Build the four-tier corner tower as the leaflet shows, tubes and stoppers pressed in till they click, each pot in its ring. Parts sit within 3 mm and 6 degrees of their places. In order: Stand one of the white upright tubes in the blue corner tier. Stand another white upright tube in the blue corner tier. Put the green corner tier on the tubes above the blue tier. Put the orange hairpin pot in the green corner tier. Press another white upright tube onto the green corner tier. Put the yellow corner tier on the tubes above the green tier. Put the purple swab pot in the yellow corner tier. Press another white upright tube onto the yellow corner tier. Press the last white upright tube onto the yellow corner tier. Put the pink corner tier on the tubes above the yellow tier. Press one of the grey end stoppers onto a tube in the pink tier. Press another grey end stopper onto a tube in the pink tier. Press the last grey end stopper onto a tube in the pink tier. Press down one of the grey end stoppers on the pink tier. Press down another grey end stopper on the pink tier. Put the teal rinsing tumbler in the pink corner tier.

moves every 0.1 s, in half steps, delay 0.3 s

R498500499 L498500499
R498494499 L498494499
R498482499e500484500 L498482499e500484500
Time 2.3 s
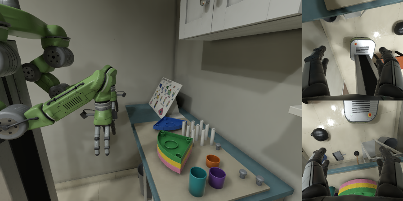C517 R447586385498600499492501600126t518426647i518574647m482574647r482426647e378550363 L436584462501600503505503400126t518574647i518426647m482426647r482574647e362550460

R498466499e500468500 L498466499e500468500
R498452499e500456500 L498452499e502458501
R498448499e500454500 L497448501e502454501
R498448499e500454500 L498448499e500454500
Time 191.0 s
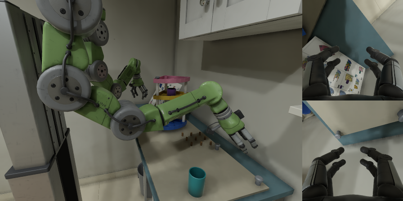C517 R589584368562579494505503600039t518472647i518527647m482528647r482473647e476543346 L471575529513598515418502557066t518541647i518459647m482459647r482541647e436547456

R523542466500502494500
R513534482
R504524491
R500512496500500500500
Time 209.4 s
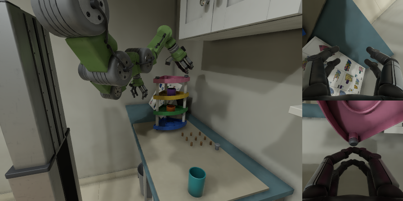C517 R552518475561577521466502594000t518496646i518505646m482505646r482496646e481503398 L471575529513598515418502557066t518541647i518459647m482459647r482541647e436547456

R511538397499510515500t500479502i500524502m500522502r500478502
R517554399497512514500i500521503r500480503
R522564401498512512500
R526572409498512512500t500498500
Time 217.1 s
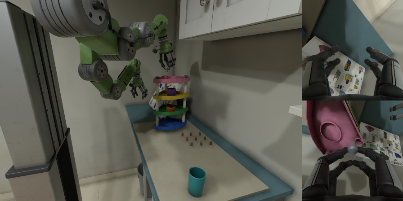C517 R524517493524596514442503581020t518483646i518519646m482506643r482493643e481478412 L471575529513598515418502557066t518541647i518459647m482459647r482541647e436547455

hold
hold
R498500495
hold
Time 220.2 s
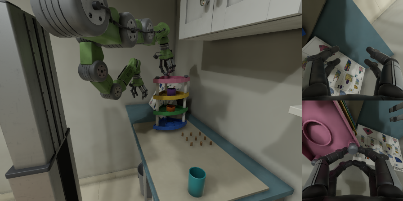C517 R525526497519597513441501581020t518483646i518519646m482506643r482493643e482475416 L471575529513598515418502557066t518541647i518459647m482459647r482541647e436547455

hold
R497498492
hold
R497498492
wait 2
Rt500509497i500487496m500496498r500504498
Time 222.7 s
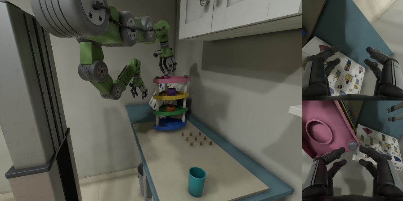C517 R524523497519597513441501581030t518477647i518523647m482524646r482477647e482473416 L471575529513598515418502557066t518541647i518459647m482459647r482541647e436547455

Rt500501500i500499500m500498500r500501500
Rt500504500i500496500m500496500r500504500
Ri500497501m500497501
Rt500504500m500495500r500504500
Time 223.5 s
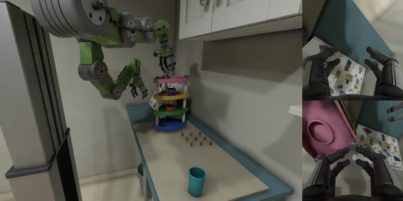C517 R524523496519597513441501581012t518487646i518514647m482514647r482486646e482473416 L471575529513598515418502557066t518541647i518459647m482459647r482541647e436547455

Rt500503499i500495498m500495498r500505499
Rt500510496i500485493m500485493r500514494
R498502493t500502501i500499501m500498501r500502501
R498504493t500502501i500499502m500499502r500502501
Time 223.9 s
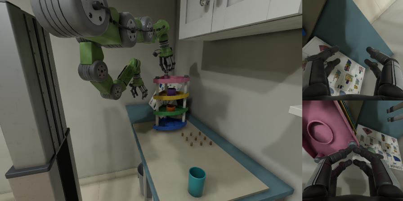C517 R524523496519597513441501581000t518491645i518508645m482508645r482491645e482473416 L471575529513598515418502557066t518541647i518459647m482459647r482541647e436547455

Rt500502501m500499502r500502501
R498500495t500505498i500493497m500492497r500509496
R498504495m500492496r500508496
Rt500505497
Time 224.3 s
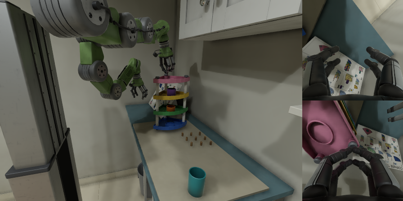C517 R524523496519597513441501581000t518493646i518507646m482506646r482492647e482474416 L471575529513598515418502557066t518541647i518459647m482459647r482541647e436547455

R500504496t500506497i500493497m500492496r500508496
R500506496
Rt500506498
R497508497
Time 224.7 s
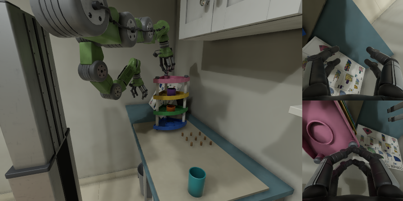C517 R524523496519597513441501581000t518493646i518506646m482505646r482494646e482473416 L471575529513598515418502557066t518541647i518459647m482459647r482541647e436547456

R499510497
hold
R500512496
hold
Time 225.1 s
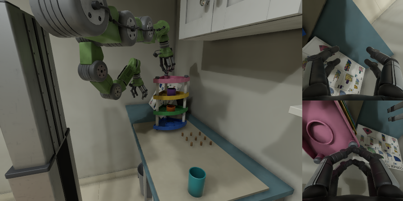C517 R524524497519597513441501581000t518493646i518505646m482505646r482494646e482472416 L471575528513598515418502557066t518541647i518459647m482459647r482541647e436547456

R500514496
R500514496
R498498495
hold
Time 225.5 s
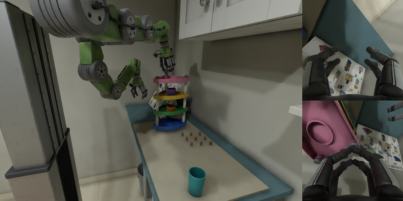C517 R524524497519597513441501581000t518494646i518505646m482505646r482494646e483472416 L471575528513598515418502557066t518541647i518459647m482459647r482541647e437547456

hold
hold
hold
hold
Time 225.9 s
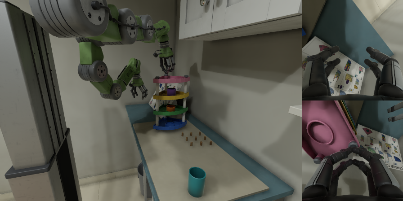C517 R524524496519597512441501581000t518494646i518506646m482505646r482494646e483472416 L471575529513598515418502557066t518541647i518459647m482459647r482541647e437547456

R493492491
R493486489
R495490492t500506497i500492496r500509496
Rt500507497i500490496m500490496r500510496
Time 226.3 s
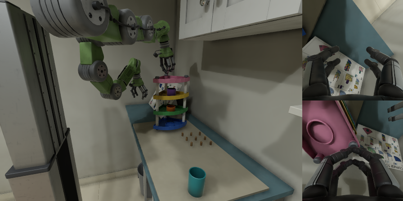C517 R524524497519597512441501581000t518494646i518506646m482505646r482494646e482472416 L471575529513598515418502557066t518541647i518459647m482459647r482541647e436547456

Rt500508496i500489495m500489495r500512495
Rt500509496i500488494m500488494r500513494
Ri500487493m500486493r500514493
Rt500510495i500485493m500485493r500515493
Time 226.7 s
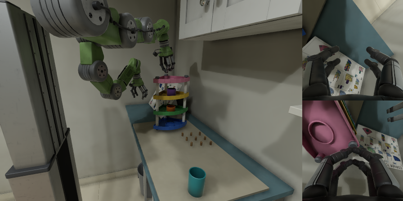C517 R524522496519597513441501581000t518494646i518505646m482505646r482494646e482473416 L471575529513598515418502557066t518541647i518459647m482459647r482541647e436547456

R498496493t500511495i500484493m500484492r500516492
Rt500512494i500483492m500483491r500518491
Rt500513493i500482490m500482490r500519490
Rt500514493i500481490m500480490r500520490
Ri500480489m500479489r500521489
Rt500515492i500479488m500478488r500522488
R496500494t500516491i500477487m500477486r500523486
R498502495t500517491i500476487m500476486r500524486
R498504495t500518490i500475485m500475485r500525485
R500502494t500519490i500474484m500474484r500526484
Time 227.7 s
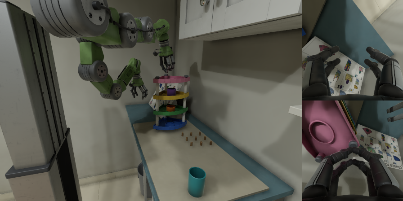C517 R524522496519597513441501581000t518494646i518505646m482505646r482495646e482473416 L471575529513598515418502557066t518541647i518459647m482459647r482541647e436547455

R498502493t500519489i500473483m500473483r500528483
Rt500520488i500472482m500472482r500529482
R496500494t500521488i500471481m500471481r500530481
R496500494t500521487i500470480m500469480r500530480
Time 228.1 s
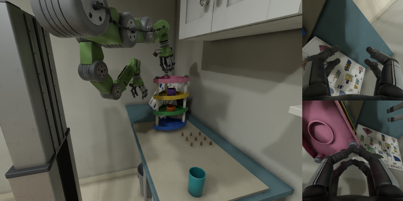C517 R524523496519597512441501581000t518495646i518505646m482505646r482495646e482473416 L471575529513598515418502557066t518541647i518459647m482459647r482541647e436547455

R496502494t500522486i500469479m500468478r500531479
R498500495t500523486i500468478r500532478
R498500495t500524485i500467477m500467477r500533477
R498502493i500466476m500466476r500534476
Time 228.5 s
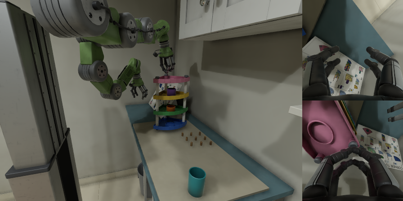C517 R524523496519597513441501581000t518495646i518505646m482505646r482495646e482474416 L471575529513598515418502557066t518541647i518459647m482459647r482541647e436547455

R498504493t500525484i500465475m500465475r500535475
Ri500465474m500464474r500536474
R496496494t500526483i500464473m500463473r500537473
Rt500527482i500463472m500462471r500538472
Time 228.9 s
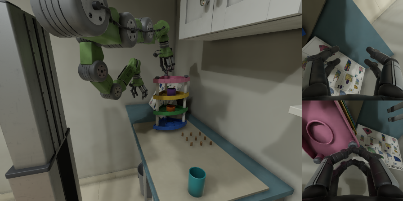C517 R524524496519597513441501581000t518495646i518505646m482505646r482495646e482474416 L471575529513598515418502557066t518541647i518459647m482459647r482541647e436547455

R498498495i500462471m500462470r500538470
Rt500528481i500461470m500461469r500539470
Rt500529480i500461469m500460468r500540468
Rt500530479i500460467m500459467r500541467
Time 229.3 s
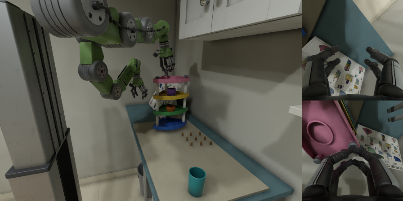C517 R524523496519597513441501581000t518495646i518504645m482504646r482495646e482474416 L471575529513598515418502557066t518541647i518459647m482459647r482541647e436547456

R497494492i500459466m500459465r500541466
R497492492t500531478i500458465m500458465r500542465
R495486490500502500500m500458464
R492480486499506502500
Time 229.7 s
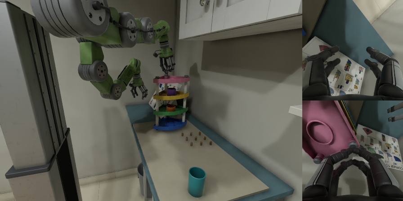C517 R524523496519597513441501581000t518495646i518504645m482504646r482495645e482474416 L471575529513598515418502557066t518541647i518459647m482459647r482541647e436547455

R486474474499510504500t500528480i500461469m500461469r500539469
R477470453498516506500t500516490i500476485m500476485r500524485
R467472434498520506500t500501499i500497498m500497498r500503498
R461474421495524507500t500495501i500505501m500506501r500495501
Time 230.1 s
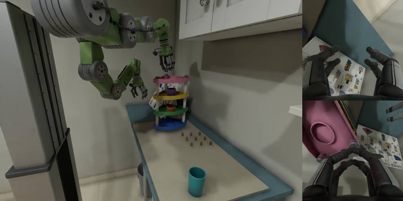C517 R524521495518598512443501582000t518495646i518504645m482504645r482495645e482473416 L471575529513598515418502557066t518541647i518459647m482459647r482541647e436547455

R457486415495526509500i500505501
R456498417495528509500i500504501
R461514423493524506500
R470524433493520506500
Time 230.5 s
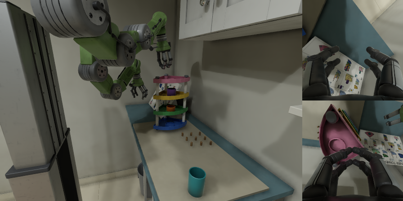C517 R516515480515598508458499591001t518491646i518508646m482509646r482492646e479482407 L471575529513598515418502557066t518541647i518459647m482459647r482541647e436547456

R479532447494514504500
R489532466
R494526481
R498516489
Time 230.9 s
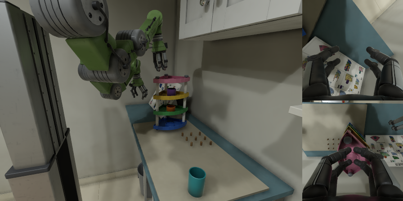C517 R510518467513599505471499596003t518490646i518510646m482510647r482490647e475487400 L471575529513598515418502557066t518541647i518459647m482459647r482541647e436547456

hold
hold
hold
hold
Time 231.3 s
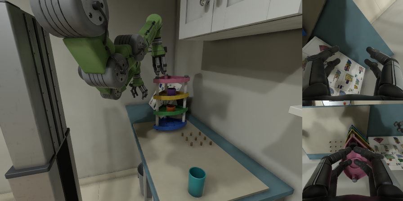C517 R509523464512599503472501596003t518490646i518510646m482510647r482490647e474492396 L471575529513598515418502557066t518541647i518459647m482459647r482541647e437547456

R499500497
hold
hold
R499498497
hold
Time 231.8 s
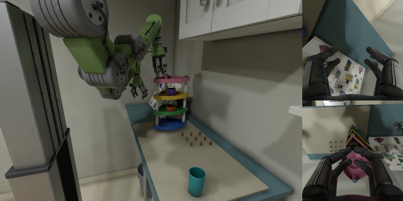C517 R509523464512599503472501596003t518490646i518510646m482510647r482490647e474492396 L471575529513598515418502557066t518541647i518459647m482459647r482541647e436547456

hold
Rt500502500i500498500m500497500r500503500
R499502497t500505500i500495500m500495500r500505500
R498504499m500495500r500505500
R498504499t500503499i500495498m500495498r500505498
Rt500514493i500479489m500479489r500521489
Rt500525484i500464475m500464475r500536475
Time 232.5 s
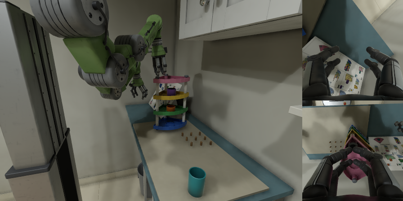C517 R509524465512599503472501596000t518493647i518507647m482507647r482493647e474492397 L471575529513598515418502557066t518541647i518459647m482459647r482541647e436547456

R500500496t500533477i500456464m500456463r500544463
R500502496i500457464
hold
R500502496m500457464
Rt501529480i500459468m500459468r500540468
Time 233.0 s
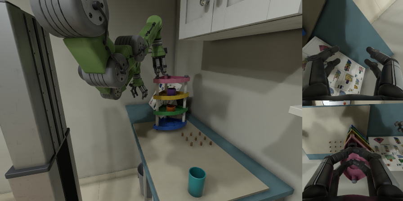C517 R509524465512599503472501596000t518496646i518505646m482505646r482496646e474492397 L471575529513598515418502557066t518541647i518459647m482459647r482541647e436547456

R497502497t501524485i500465476m500465476r500535476
R497498497t501527482i500462471m500461471r500538471
Rt500527482
hold
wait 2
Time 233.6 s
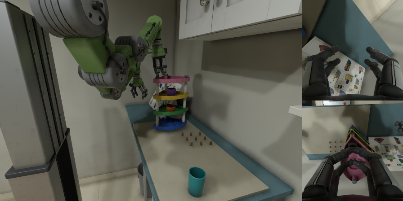C517 R509524465512599503472501596000t518496646i518505646m482505646r482496646e474492397 L471575529513598515418502557066t518541647i518459647m482459647r482541647e437547456

hold
R497494497m500461470
R497490497t500525484i500464474m500464474r500536474
R501480498501498496500t500520488i500471481m500470481r500529481e498480499
R509472499504496491500t500521488i500469480m500469480r500531480
R526462504508494484500t501515491i500476486m500476486r500523486
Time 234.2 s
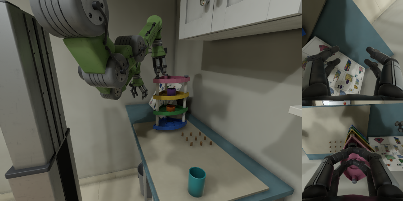C517 R509524465512599503472501596000t518496646i518505646m482505646r482496646e474492397 L471575529513598515418502557066t518541647i518459647m482459647r482541647e436547456

R547458507511494476500t501504498i500492496m500492496r500508496
R568458513513492471500t500496500i500504500m500503500r500496500
R578468519512490468500t500495501i500505501m500505501r500495501
R585482524512490468500
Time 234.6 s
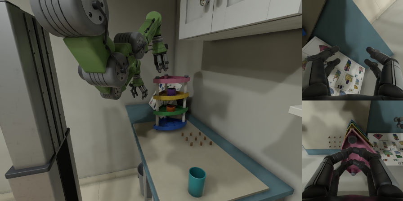C517 R513518466520598507469500595000t518495646i518505646m482505646r482495646e474490396 L471575529513598515418502557066t518541647i518459647m482459647r482541647e436547456

R587494524513490466500m500502500r500498500
R586502522513490464500r500499500e515540499
R580510520513490466500
R570518518511492470500
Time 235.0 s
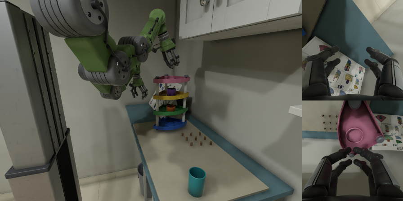C517 R533512472542589517462500593003t518490647i518509647m482510647r482491647e478495399 L471575529513598515418502557066t518541647i518459647m482459647r482541647e436547456

R558524517509494476500
R537530514506496485500
R522528508
R510522502
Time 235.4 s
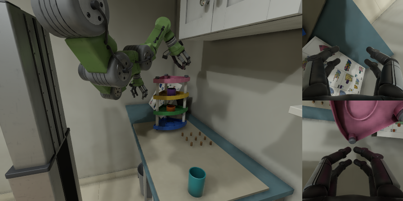C517 R549515476558577525457502590004t518490647i518510647m482510646r482490647e481502398 L471575529513598515418502557066t518541647i518459647m482459647r482541647e436547456

R501512498
hold
hold
hold
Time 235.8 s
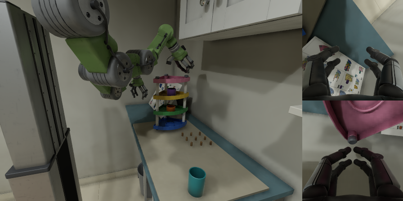C517 R553519478560576527457502590004t518490647i518510647m482510646r482490647e482505398 L471575529513598515418502557066t518541647i518459647m482459647r482541647e436547456

hold
R499500497t500504500i500497500m500498500r500503500
R499502497t500506500i500495500m500496500r500505500
R499504497i500495500m500496500r500505500
Rt500501500i500498500m500498500r500501500
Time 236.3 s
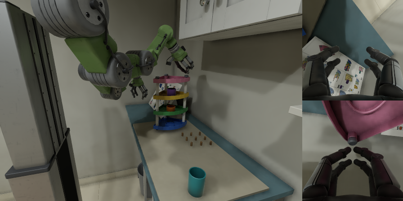C517 R552519478560576527457502590004t518490647i518510647m482510646r482490647e482505398 L471575529513598515418502557066t518541647i518459647m482459647r482541647e436547456

R497500497t500510495i500485493m500487494r500514494
Rt500522487i500470481m500471483r500529482
Rt500532478i500457466m500459468r500542467
R499500497t500533476i500455462m500457464r500543463
